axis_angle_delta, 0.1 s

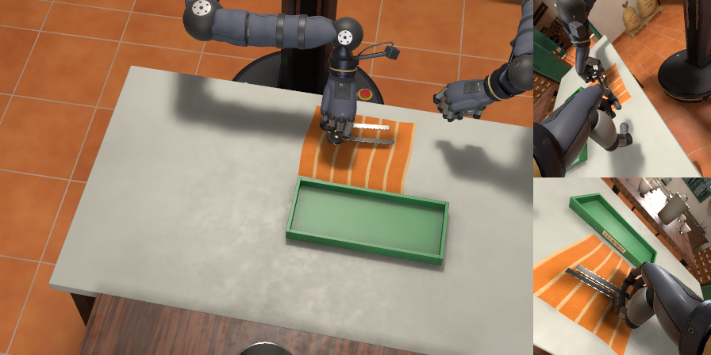R 525 123 40, -1 0 -100, 100 1 -1, 2, tips 18 34 106, 19 57 108, 6 44 64, -10 42 56, -22 41 52. L 487 366 75, -1 -3 -100, 12 99 -3, 16, tips 17 -25 106, 17 -69 108, 6 -43 74, -10 -40 66, -22 -39 59. Base. Camera 1687 90 1616, -54 -7 -84, -11 99 -1

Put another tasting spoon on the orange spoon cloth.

right position: 0.3 1.4 -2.0; rotation: 0.54 -0.59 0.61 0.6; gripper: 0.0; thumb: 0.1 0.2 -0.1; index: 0.0 -0.4 -0.2; middle: 0.0 0.0 0.0; ring: 0.0 0.0 0.0; little: 0.1 0.0 0.0
left position: 0.0 -0.1 0.0; gripper: 1.6; thumb: 0.0 0.0 0.0; index: -0.1 0.0 0.0; middle: 0.0 0.0 0.0; ring: 0.0 0.0 0.0; little: 0.0 0.0 0.0
base: 0.0 0.0 0.0
